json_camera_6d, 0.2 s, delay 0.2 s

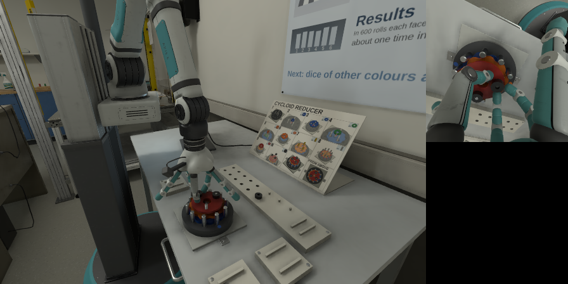R -44 152 575, 3 93 37, 6 -37 93, 32, tips 0 -24 147, 109 -35 133, 14 19 146, -14 19 147, -112 -36 130. Base. Camera 436, -3 -93 -37
{"arm": {"position": [-0.044, 0.152, 0.575], "rotation": [-0.998, 0.009, 0.063, 0.056, -0.369, 0.928], "gripper": 0.032, "thumb": [0.000, -0.024, 0.147], "index": [0.109, -0.035, 0.133], "middle": [0.014, 0.019, 0.146], "ring": [-0.014, 0.019, 0.147], "little": [-0.112, -0.036, 0.130]}, "base": [0.000, 0.000, 0.000]}

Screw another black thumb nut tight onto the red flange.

{"arm": {"position": [-0.045, 0.152, 0.576], "rotation": [-0.853, 0.214, -0.476, -0.521, -0.302, 0.798], "gripper": 0.021, "thumb": [0.000, -0.017, 0.147], "index": [0.113, -0.037, 0.129], "middle": [0.011, 0.015, 0.147], "ring": [-0.011, 0.015, 0.147], "little": [-0.113, -0.037, 0.129]}, "base": [0.000, 0.000, 0.000]}
